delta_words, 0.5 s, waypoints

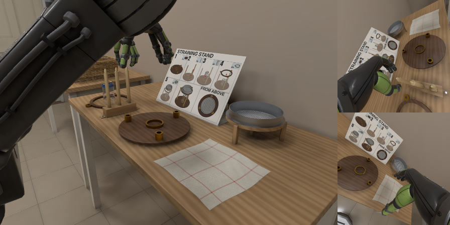R -66 94 594, 0 100 0, 82 0 58, 96, tips 15 -12 123, 21 106 124, 4 106 125, -13 107 122, -28 104 102. L -192 166 1001, 0 100 0, -97 0 26, 42, tips 15 -18 125, 24 -75 126, 6 -76 125, -10 -40 66, -21 -39 60. Base. Camera 395, 0 38 93, 100 1 0

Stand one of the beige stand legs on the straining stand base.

R right 0 tipaway 0 L right 1 down 58 away 1 tipaway 0 open 1t500500500i500500500m501500500r500500500l501500500
